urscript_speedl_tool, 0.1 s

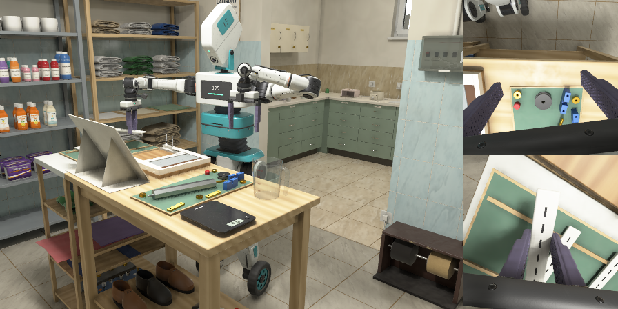R -543 452 2126, -1 100 0, -40 0 -92, 32. L 57 357 1765, 0 100 0, 82 0 -57, 128. Base. Camera 572, 0 26 96, 100 -1 0

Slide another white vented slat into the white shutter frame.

speedl(in_tool([0.113, 0.027, -0.126, 0.03, -0.02, -0.68]), a=5) # right
rq_move(211) # right
speedl(in_tool([0.000, 0.000, 0.000, 0.00, 0.00, 0.00]), a=5) # left
rq_move(0) # left
set_base([0.000, 0.000, 0.00])
